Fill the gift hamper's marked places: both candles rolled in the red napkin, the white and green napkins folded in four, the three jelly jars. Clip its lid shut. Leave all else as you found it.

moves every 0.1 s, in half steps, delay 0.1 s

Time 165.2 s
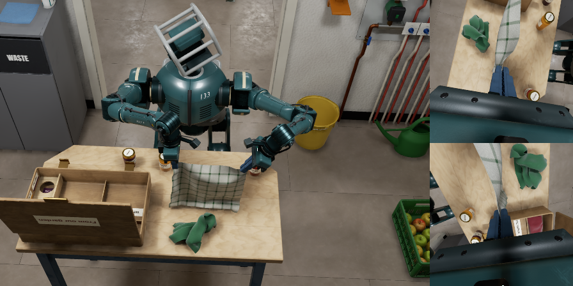C549 R477837516506600498497498400002e420810560 L534835513446584502503499600002e593827569

R498520539493500499500 L501518540493496499500
R498520539493500499500 L501518540494496501500
R497520538494502501500 L502520538494496501500
R499520537494502501500 L504522537496496500500
R498522535496500500500 L504524537496498500500e528510535
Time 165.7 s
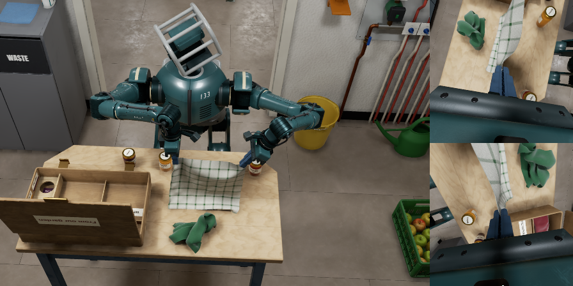C549 R477843526506599490497491400002e409810562 L535841523446584494498506600002e603832577

R499524532497500499500 L501524536497498499500
R502526533497500499500 L500526534497498499500
R502528533496500500500e481500508 L502528533498498501500
R502526533 L502526533498498501500
R503524535497500499500 L503524535497498499500
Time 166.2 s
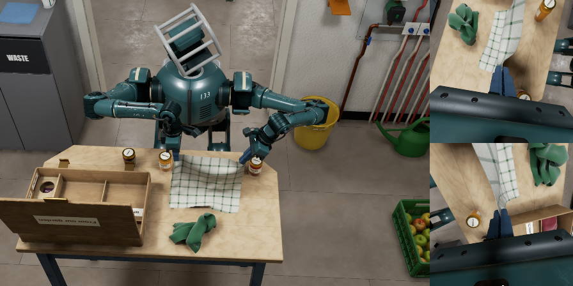C549 R477850535506599486497486401002e403811563 L535848533446584491496508600002e610836586

R503526535497500499500 L503524535497498499500
R501528536498500501500 L502524533
R504526537498500501500 L500526534498500501500
R503526535 L497526533
R501526536497500499500 L498524535498498501500
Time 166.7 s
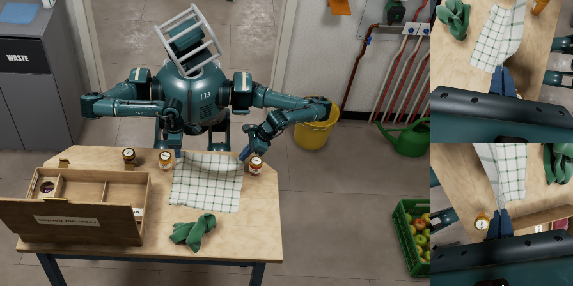C549 R478857545506599484497484401002e400812564 L535855542446584488495511599002e614840595

R501526536 L498524535
R502524538e496494505 L499526537497500499500
R502522538498500501500 L501526536
R499522537 L502526538
R497522538 L502524538500498500500
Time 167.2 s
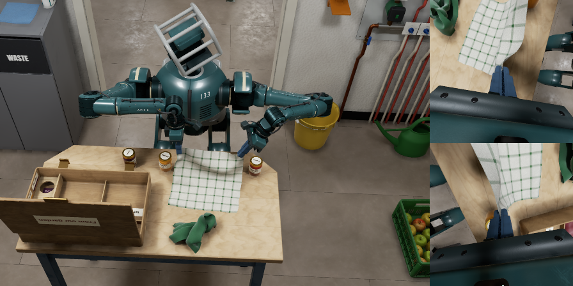C549 R478864556506598482497482402002e398812565 L535863553446583486494513599002e618843606

R499524537497502499500 L501524536498498501500
R502524533 L501522531
R502514521 L501516520
hold
R500500500
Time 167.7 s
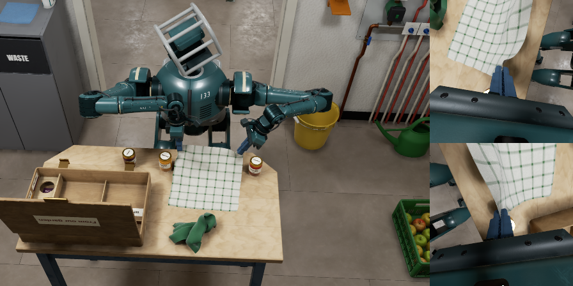C549 R478869562506598480496481402002e398812565 L535867560446583485493513599002e620845613

hold
hold
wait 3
R500502487504500500500 L500502487503502496500
R499504476509502500500 L499504476506506494500
R496504471512502501500 L497504470509508495500
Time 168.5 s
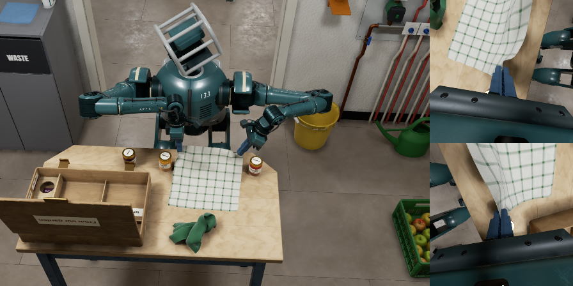C549 R478869561506598483496483402002e398813565 L535868558447584487495512599002e619845611

R497504472511502499500 L497504470511508494500
R495502473511502499500 L497502470511508494500
R494502472512504501500 L497502468509508495500
R494502472512504501500 L497502470509508495500e485490458
R495504473511502499500 L497504470509510495500e483488459
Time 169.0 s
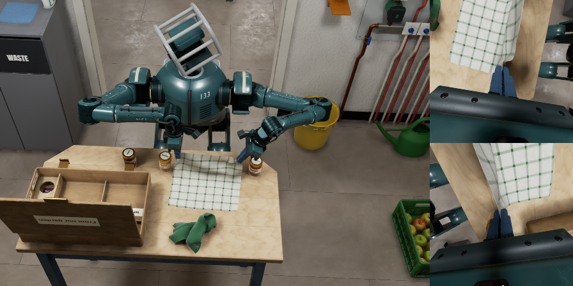C549 R477870553506600494494494400002e397818563 L534868549451587500504502600002e616843598

R496508471511500499500 L496510466509508495500
R497514465513500500500 L495516462510506497500
R496516463513500500500e508516489 L496516459511506499500
R495518462512500498500e506518490 L496516459513506500500
R495516462512500498500e512516489 L495514460512506498500
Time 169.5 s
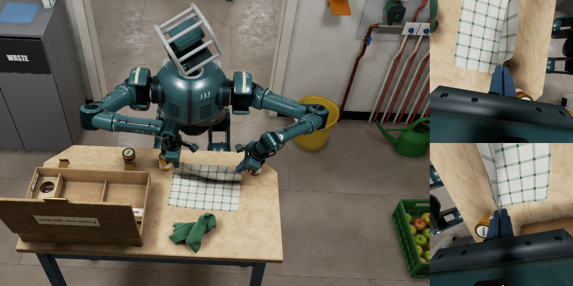C549 R476873544507600506494506400002e398822560 L533872539453588512511492599002e610842586

R497516461513498500500 L494514458511506499500
R495516462513498500500 L495514460511506499500
R494518463513500500500 L495518462512506498500
R493522465511500499500 L495522464511506499500
R495528469511500499500 L496528466509506500500
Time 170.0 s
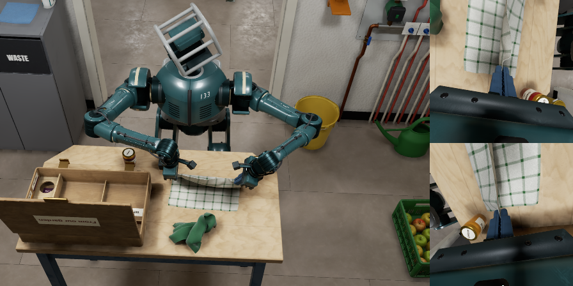C549 R474877534507598519495519402002e402828557 L532876528456586525517480597002e602843574

R496530471511500499500 L497530470509504500500
R496528471511498499500 L497532470509504500500
R496528471509498500500 L498532471509504500500
R498530471509500500500 L497528472508504498500
R497526477e513514495 L499526478506504499500e474502477
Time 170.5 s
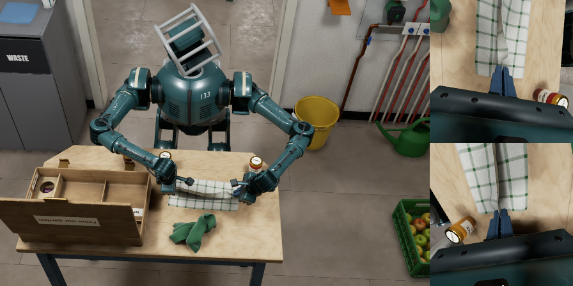C549 R473885526508596528496529404002e406835554 L531884520457583535521472594002e594846566

R497522481504500500500e513510495 L500522482
R498520483e512508496 L500518482502500499500
R499522485e511514494 L500518482
R499516489e507510496 L501512488
R501504497 L501504497500502500500
